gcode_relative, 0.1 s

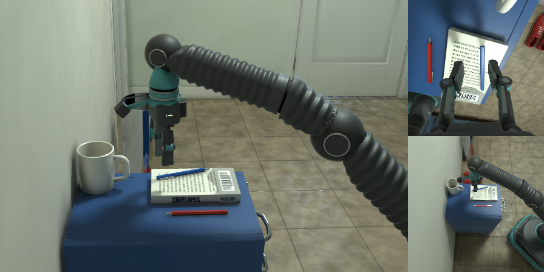R 671 284 96, 0 0 -100, 89 -46 0, 38. Camera -9 985 610, 57 -70 -43, -77 -64 3

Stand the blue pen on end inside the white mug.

G91 G1 X0.9 Y0.2 Z-0.3 A0.1 B0.2 C-0.3 S40.7
